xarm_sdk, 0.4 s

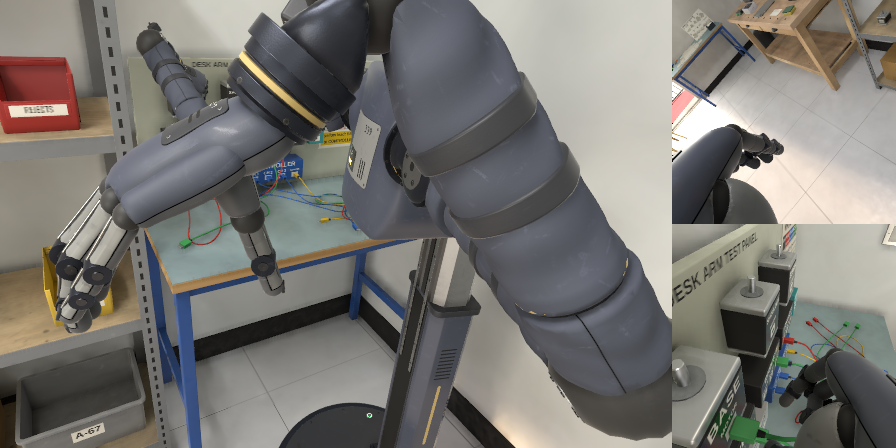R 455 -628 364, 13 -51 -85, -97 -24 0, 18, tips 12 25 124, 15 73 126, 6 43 70, -10 40 61, -22 40 56. L 389 470 482, 0 0 -100, -100 0 0, 96, tips 15 12 123, 21 -106 124, 4 -106 125, -13 -107 122, -28 -104 102. Base. Camera 360 731 666, -24 -86 -46, -97 22 9
right.set_servo_cartesian([454.6, -628.3, 363.6, -179.7, -31.7, -76.4])
right.set_gripper_position(163)
right.move_thumb(12.3, 24.6, 123.7)
right.move_index(14.7, 73.1, 125.5)
right.move_middle(6.3, 42.9, 69.7)
right.move_ring(-9.7, 39.9, 61.2)
right.move_little(-21.7, 39.6, 55.7)
left.set_servo_cartesian([388.9, 470.2, 481.6, 180.0, 0.0, -90.0])
left.set_gripper_position(850)
left.move_thumb(15.0, 12.0, 123.1)
left.move_index(21.1, -105.6, 124.2)
left.move_middle(4.0, -106.2, 125.3)
left.move_ring(-12.6, -106.9, 121.5)
left.move_little(-28.1, -104.4, 102.2)
base.move(0.0, 0.0, 0.0)

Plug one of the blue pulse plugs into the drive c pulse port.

right.set_servo_cartesian([446.2, -618.1, 373.2, -180.2, -31.5, -71.6])
right.set_gripper_position(174)
right.move_thumb(13.9, 23.2, 123.9)
right.move_index(14.6, 71.5, 125.7)
right.move_middle(6.3, 43.2, 73.9)
right.move_ring(-9.9, 40.3, 65.8)
right.move_little(-21.7, 39.8, 58.0)
left.set_servo_cartesian([388.9, 470.0, 481.6, 180.0, 0.0, -90.0])
base.move(0.0, -0.1, 0.0)
